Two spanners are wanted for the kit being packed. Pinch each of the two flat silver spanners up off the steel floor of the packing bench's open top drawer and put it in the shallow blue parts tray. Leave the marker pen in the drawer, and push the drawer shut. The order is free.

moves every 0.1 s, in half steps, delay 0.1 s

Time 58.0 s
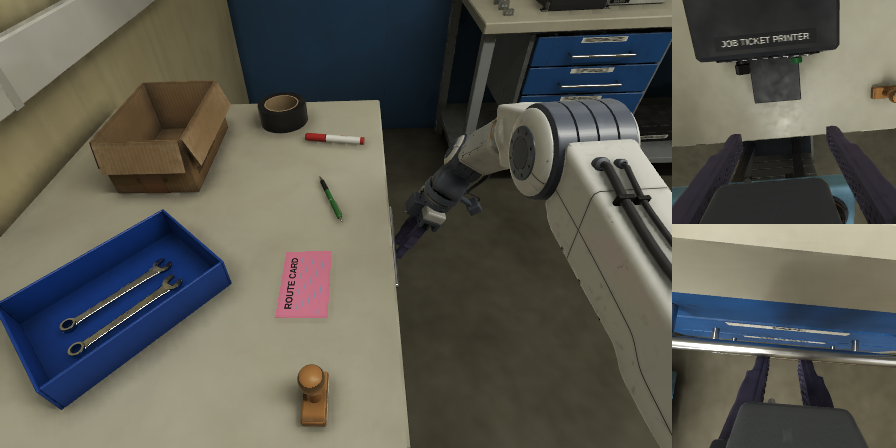C544 R526659394457590501503500600027e556558334 L480551238500600500503500600080e530498186

hold
R506496499
R515492500
R534482498
R550474496500500500526
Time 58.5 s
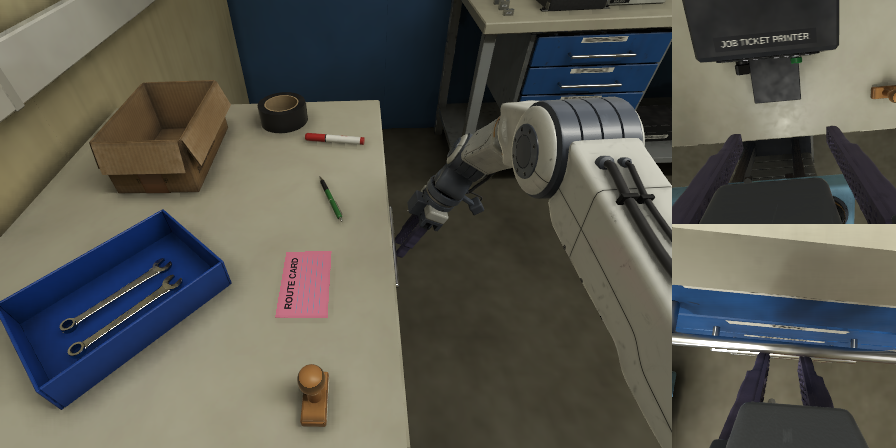C544 R529657394457590502503500600027e557557334 L480551239500600500504500600080e530498186

R569462493501500497500
R579452490499500494534
R581442487499500487500
R578436484498500486500
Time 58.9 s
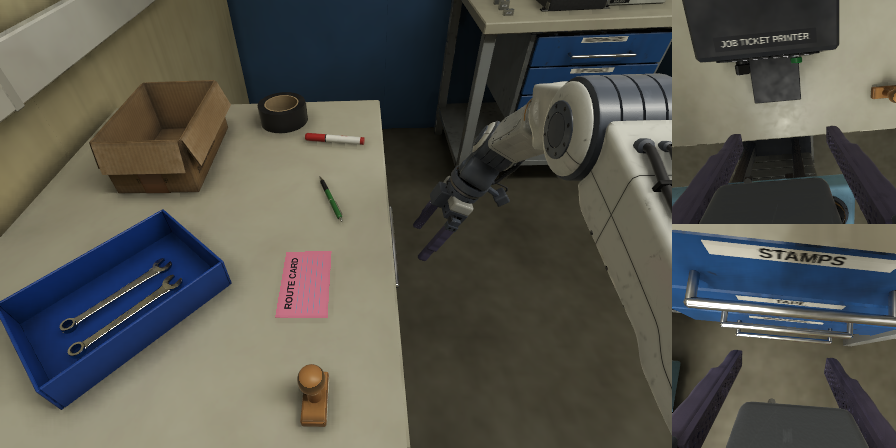C544 R541650392459591502503500600079e563549332 L480551239500600500504500600080e530498186

R574430479500500485500
R567428478498500486500
R559432479499500487500
R547438482498500490500
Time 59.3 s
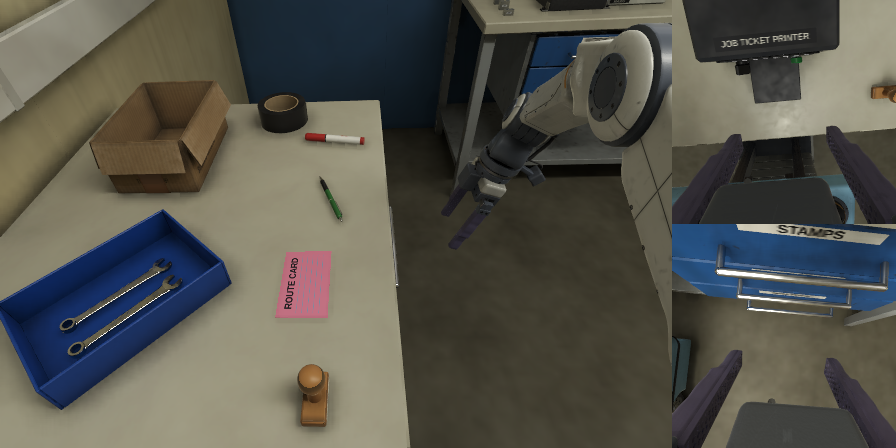C544 R552639389466594502504500600079e566540328 L480551238500600500504500600080e530498186

R535452485
R525464487
R514480492
hold
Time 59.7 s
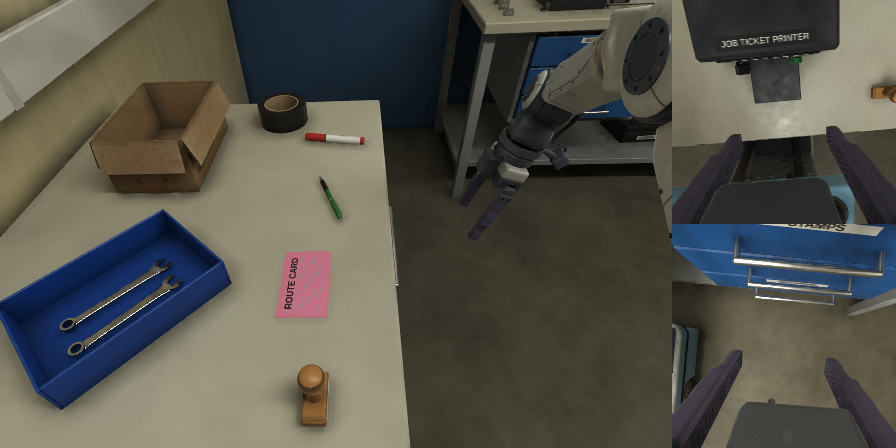C544 R558631386469595501504500600079e569532324 L480551238500600500504500600080e530498186

hold
hold
hold
hold
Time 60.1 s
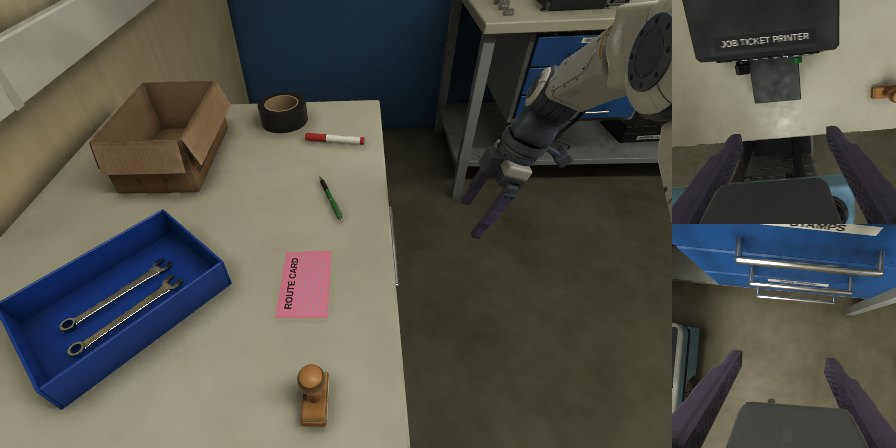C544 R558630386469595501504500600079e569531324 L480551238500600500504500600080e530498186

hold
hold
hold
hold
